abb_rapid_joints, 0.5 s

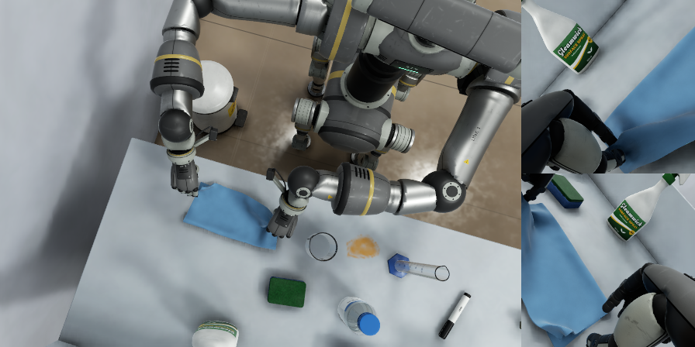R joints -40 95 61 101 95 -49 -5, 617 -424 85, 5 1 -100, 94 33 5, 16, tips 13 19 104, 13 59 105, 5 37 62, -9 34 56, -18 32 50. L joints 106 -5 -88 78 45 -80 76, 655 -199 45, 4 -1 -100, -98 17 -4, 0, tips 14 -30 104, 14 -44 105, 6 -38 54, -8 -36 49, -18 -35 44. Torso joints 178. Camera 706 -226 1059, -17 -5 -99, -28 96 0
T_ROB_R: MoveAbsJ [-39.5,94.9,60.9,101.4,95.0,-48.9,-5.0], vmax, fine, tool0;
T_ROB_R: g_MoveTo 15.7;
T_ROB_R: Set_thumb [12.6,19.4,104.2];
T_ROB_R: Set_index [12.6,58.6,105.2];
T_ROB_R: Set_middle [5.5,36.9,62.3];
T_ROB_R: Set_ring [-8.5,33.7,55.6];
T_ROB_R: Set_little [-18.4,32.5,50.4];
T_ROB_L: MoveAbsJ [105.9,-5.3,-88.1,77.9,45.5,-80.0,76.1], vmax, fine, tool0;
T_ROB_L: g_MoveTo 0.0;
T_ROB_L: Set_thumb [13.5,-30.1,103.8];
T_ROB_L: Set_index [14.0,-44.3,104.9];
T_ROB_L: Set_middle [5.8,-37.7,54.3];
T_ROB_L: Set_ring [-8.5,-35.7,49.0];
T_ROB_L: Set_little [-18.1,-34.5,43.8];
Set_torso [177.7];

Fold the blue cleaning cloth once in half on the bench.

T_ROB_R: g_MoveTo 15.6;
T_ROB_R: Set_index [12.4,58.5,105.2];
T_ROB_R: Set_middle [5.4,37.1,61.9];
T_ROB_R: Set_ring [-8.5,33.9,55.8];
T_ROB_R: Set_little [-18.2,32.4,50.4];
T_ROB_L: MoveAbsJ [104.2,-5.1,-89.1,79.2,43.8,-79.9,77.7], vmax, fine, tool0;
T_ROB_L: g_MoveTo 0.2;
T_ROB_L: Set_thumb [13.5,-36.2,101.8];
T_ROB_L: Set_index [14.9,-39.1,102.9];
T_ROB_L: Set_ring [-8.6,-35.7,49.1];
T_ROB_L: Set_little [-17.5,-33.7,43.6];
